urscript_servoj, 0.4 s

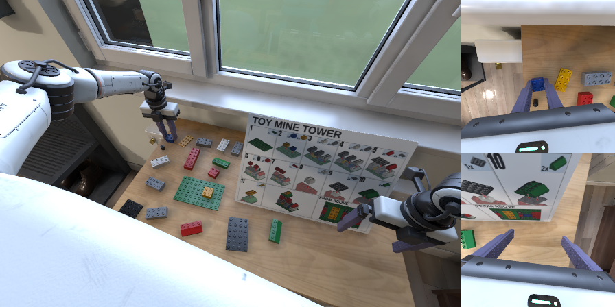R joints 66 59 -86 112 -108 79 -126, 398 -271 67, 0 0 -100, 0 -100 0, 128. L joints 79 45 -114 45 -72 63 11, 546 474 19, 0 0 -100, 24 -97 0, 31. Torso joints 402. Base. Head 22 52. Camera 140 28 599, 57 23 -79, 38 -93 0
servoj([1.1433, 1.0346, -1.5023, 1.9525, -1.8870, 1.3746, -2.2005]) # right
rq_move(0) # right
servoj([1.3865, 0.7770, -1.9914, 0.7853, -1.2516, 1.0949, 0.2002]) # left
rq_move(194) # left
set_torso([0.402])
set_base([0.000, 0.000, 0.0000])
set_head([0.3851, 0.9089])

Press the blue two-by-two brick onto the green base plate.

servoj([1.4562, 0.8386, -2.0088, 0.9119, -1.2898, 1.1149, 0.2666]) # left
rq_move(217) # left
set_base([0.000, 0.000, 0.0001])
